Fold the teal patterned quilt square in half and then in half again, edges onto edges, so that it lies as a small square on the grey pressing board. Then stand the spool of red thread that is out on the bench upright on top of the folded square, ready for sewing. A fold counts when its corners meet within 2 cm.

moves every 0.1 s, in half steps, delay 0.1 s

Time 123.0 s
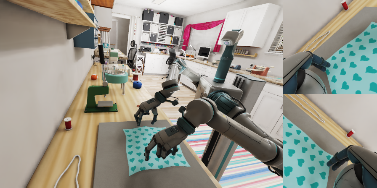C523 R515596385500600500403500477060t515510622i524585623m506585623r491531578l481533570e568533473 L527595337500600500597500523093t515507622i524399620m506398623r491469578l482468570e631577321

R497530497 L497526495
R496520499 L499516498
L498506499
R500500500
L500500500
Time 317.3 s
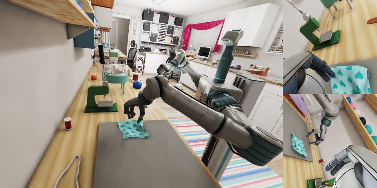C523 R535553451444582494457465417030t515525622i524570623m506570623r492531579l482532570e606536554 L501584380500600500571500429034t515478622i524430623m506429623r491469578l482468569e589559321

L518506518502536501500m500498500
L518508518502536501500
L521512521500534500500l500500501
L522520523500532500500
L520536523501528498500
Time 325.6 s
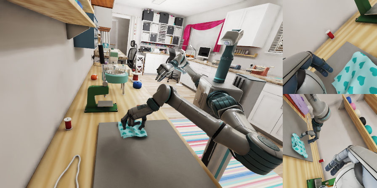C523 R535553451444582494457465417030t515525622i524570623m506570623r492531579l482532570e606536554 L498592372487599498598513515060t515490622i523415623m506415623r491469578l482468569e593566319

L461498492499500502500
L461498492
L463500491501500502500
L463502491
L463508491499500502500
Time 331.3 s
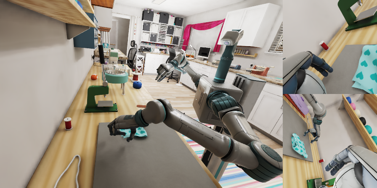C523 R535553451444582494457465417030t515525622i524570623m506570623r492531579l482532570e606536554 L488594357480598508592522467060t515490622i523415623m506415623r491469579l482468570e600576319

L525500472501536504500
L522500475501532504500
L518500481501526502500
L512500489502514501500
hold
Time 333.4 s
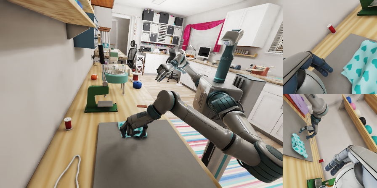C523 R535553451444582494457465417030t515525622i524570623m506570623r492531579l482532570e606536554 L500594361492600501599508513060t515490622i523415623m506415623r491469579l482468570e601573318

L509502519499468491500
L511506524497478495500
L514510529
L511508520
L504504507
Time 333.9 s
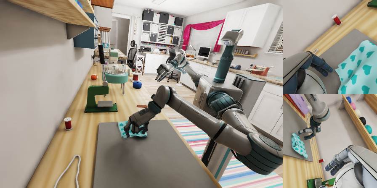C523 R535553451444582494457465417030t515525622i524570623m506570623r492531579l482532570e606536554 L503596368496600498595504532060t515490622i523415623m506415623r491469579l482468570e594566319

hold
hold
hold
L499504502
L501510504502500499500
L501514504
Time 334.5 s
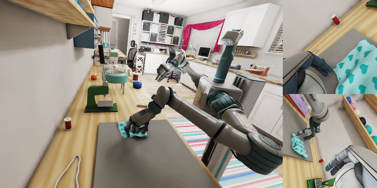C523 R535553451444582494457465417030t515525622i524570623m506570623r492531579l482532570e606536554 L504597369497600499595503532060t515490622i523415623m506415623r491469579l482468570e594565319

L499516502
L500514500
L500512500
L500510500
L500508500
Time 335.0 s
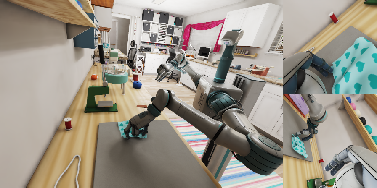C523 R535553451444582494457465417030t515525622i524570623m506570623r492531579l482532570e606536554 L503600369497600499595503532060t515490622i523415623m506415623r491469579l482468570e594566319

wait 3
L500506500
hold
hold
L501508498500500500500
L499508498501500496500
L498508499502500494500
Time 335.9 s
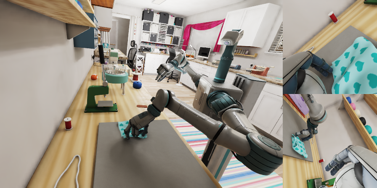C523 R535553451444582494457465417030t515525622i524570623m506570623r492531579l482532570e606536554 L504600369498600500595502532059t515489622i523415623m506415623r491469579l482468570e594566319

hold
Li500501500
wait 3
L502508499499498498500t500514500i501487498m500488500
L506506502499496498500t500517500i501485498
L507506504501494498500t500518499i501485497
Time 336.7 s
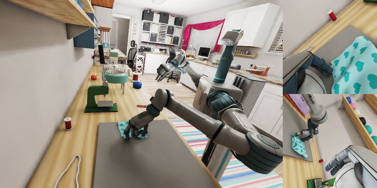C523 R535553451444582494457465417030t515525622i524570623m506570623r492531579l482532570e606536554 L504600369501600500594499533069t515493622i524410623m506409623r491469579l482468570e593565319

L507506504500494500500t501513499i500495499
L507504504500494500500t501507499i499501501
L508504502t501495501m500503500r500500499
L507504504498496499500t501485501i499505501m500507500r500501496l501500498
L507506504t501479501i500506501m500510500l501501496
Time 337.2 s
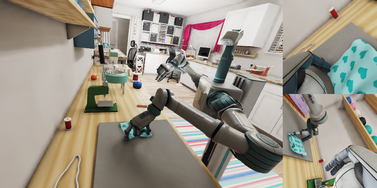C523 R535553451444582494457465417030t515525622i524570623m506570623r492531579l482532570e606536554 L506601370501600500593499538089t515507622i524403621m506402623r491469578l482468570e592564319

L503506503500498500500t501481501i500506501m500508500r500501496
Lt501483500i500507502m500509500r500501496l501501496
Lt501489500m500506500r500501496l501500496
Lt501494500m500503500r500501496l501500496
Lt501498500r500501496l501500497
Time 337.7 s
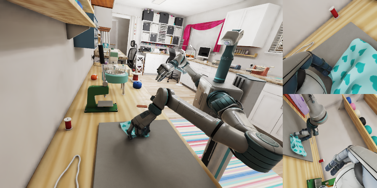C523 R535553451444582494457465417030t515525622i524570623m506570623r492531579l482532570e606536554 L506601371502600501592498539062t514490622i523411623m506416623r491470573l483469563e592564319

Lt501500500i500501500r500501496l500500499
Li500501500r500500498l500500502
L501504498r500499499
L501500498t501501500m500498500r500499502l500499504
L501494498499500502500t501502500m500497500r500498506l499499505
L500486500499502504500t500503500m500497500r500498507
L500480500498506506500m500498500r500499504
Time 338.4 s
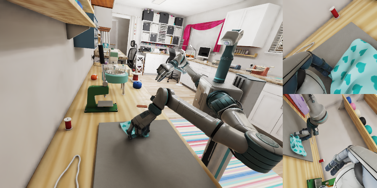C523 R535553451444582494457465417030t515525622i524570623m506570623r492531579l482532570e606536554 L506600370501600500592499539063t515491622i523412623m506414623r492470573l483469564e593564319

L500478500498508506500r500499502l500499505
L502476501498512506500
L502476501498514508500
L500478500498514508500
L500484500498514506500
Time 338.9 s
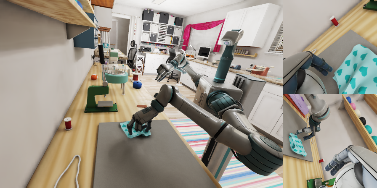C523 R535553451444582494457465417030t515525622i524570623m506570623r492531579l482532570e606536554 L506594370495600499595505530066t515493622i523412623m506412623r492468578l482468570e595567319

L500490500499510504500
L500494500
L500498500499502502500
hold
hold
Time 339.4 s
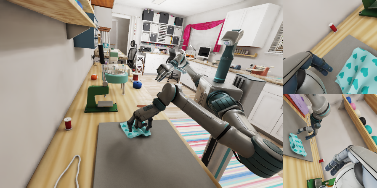C523 R535553451444582494457465417030t515525622i524570623m506570623r492531579l482532570e606536554 L506591370492600498597509523066t515493622i523412623m506412623r492468578l482468570e597568319

Li500499500
Lt500504501i498495499m499511498
Lt500510501i495490498m498529490
Lt501514500i495487496m499542477
Lt500513499i494489496m501539469
Lm502523475
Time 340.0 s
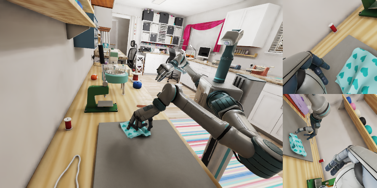C523 R535553451444582494457465417030t515525622i524570623m506570623r492531579l482532570e606536554 L506591370492600498597509523065t515504623i519401620m505448608r492468578l482468570e597569319

Lm501509486
Lm500503494
Lm500501497
L498500501501500498500t501487500i500511503
L491500501
L487502502501498496500t500488500i500510503
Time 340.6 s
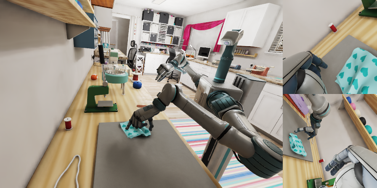C523 R535553451444582494457465417030t515525622i524570623m506570623r492531579l482532570e606536554 L506591370492600498597508523062t515508622i515398619m506463587r492468578l482468570e597568319

L485502502501498496500t500488500i500508502
L485502500501498496500t500489500i500508501
L487500500t500491500i500511501
L487502500501500496500t500494500i500513501
L487504500501500496500t500496500i500516500
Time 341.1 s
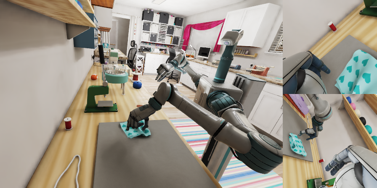C523 R535553451444582494457465417030t515525622i524570623m506570623r492531579l482532570e606536554 L502592371495600499597505524032t515487622i516417623m506463587r492468578l482468570e592564319

L487506500t500496500
L489506501501498498500t500495500
L490508499t500493500
L492510500t500493500
L494512500t499500500i500498500
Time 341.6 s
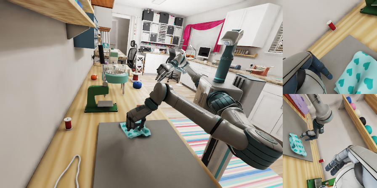C523 R535553451444582494457465417030t515525622i524570623m506570623r492531579l482532570e606536554 L499594371498600500597502525018t515480622i516431623m506463587r492468578l482468570e590562320

L496512499t500498499i500505500m500501499r500501499l500500499
L496510499t500496500i499500500m500501500r500501500l500500501
L498506499t500494499i500502500m500500499r500501499l501500500
Lt500497500i500498500m500500501r499500500l500500501
Li500499500
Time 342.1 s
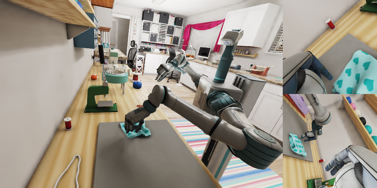C523 R535553451444582494457465417030t515525622i524570623m506570623r492531579l482532570e606536554 L498596371498600500597502525012t515475622i515432623m506464586r492469578l482468570e590562320

hold
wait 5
L499504502501500498500
L498510501500500494500
L498514501501500490500
L498514501503502489500
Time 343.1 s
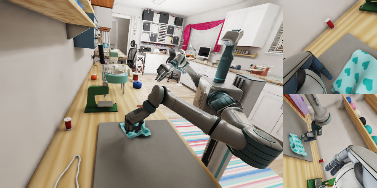C523 R535553451444582494457465417030t515525622i524570623m506570623r492531579l482532570e606536554 L498597371501600500597499525012t515474622i515431623m506464587r491469578l481468570e589560321

L498512499503500490500
L500510500502500492500
L500506500502500494500
L500504500
hold
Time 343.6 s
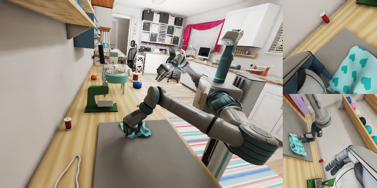C523 R535553451444582494457465417030t515525622i524570623m506570623r492531579l482532570e606536554 L498600371508600502597492525012t515474622i515431623m506464587r491469578l481468570e587559321

hold
hold
L502500501t500496500i500504499
L506500502499500502500
L508498502t500496500i500503500
L506496500t500496500i500499500
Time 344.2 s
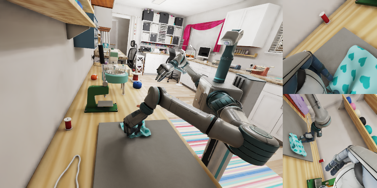C523 R535553451444582494457465417030t515525622i524570623m506570623r492531579l482532570e606536554 L499600371507600502597493525006t515471622i515435622m506464587r491469578l481468570e588560321

L506498500i500499500
L506498502t500497500i500502500
L506498502t500496500i500500501
L506498502
L506500502t499496501i500503500
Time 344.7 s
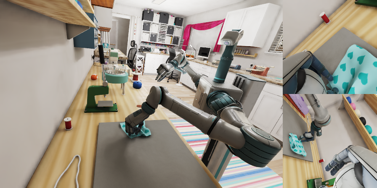C523 R535553451444582494457465417030t515525622i524570623m506570623r492531579l482532570e606536554 L501599372507600502597493525002t515466622i515434623m506464587r491469578l481468570e589560321

L504500501t500497500i501505499
L502500501t500497500
Lt500495500
Lt500496500i499497501
Lt500496500
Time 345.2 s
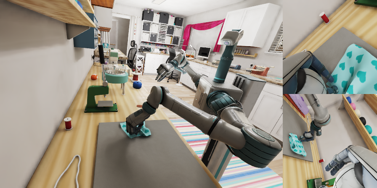C523 R535553451444582494457465417030t515525622i524570623m506570623r492531579l482532570e606536554 L501599372507600502597493525000t515461623i516438622m506464588r491469578l481468570e589561320

Lt500495499m500500499
Lt499494500i500502500
Lt499505500
L504500501t499507499
L508500502
L509500505t500503499
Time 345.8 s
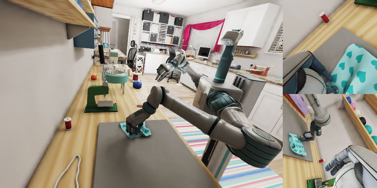C523 R535553451444582494457465417030t515525622i524570623m506570623r492531579l482532570e606536554 L502599372507600502597493525000t515463623i516438622m506463587r491469578l481468570e589561320

L509500505
L507500504
L508500502
hold
hold
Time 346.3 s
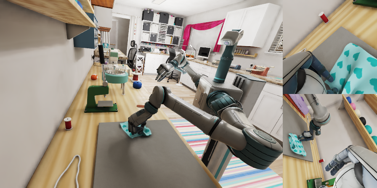C523 R535553451444582494457465417030t515525622i524570623m506570623r492531579l482532570e606536554 L504599373507600502597493525000t515466622i516438622m506464587r491469578l481468570e590562320

hold
L500492500
L500486500
L498480499499500504500
L494476498498500506500
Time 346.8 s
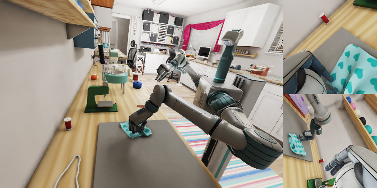C523 R535553451444582494457465417030t515525622i524570623m506570623r492531579l482532570e606536554 L504597373506600501597494525000t515466622i516438622m506464587r491469578l481468570e590562320

L490474497498500508500
L483474493499500510500
L478476489498500512500
L474480488496500513500
L472486489497500511500
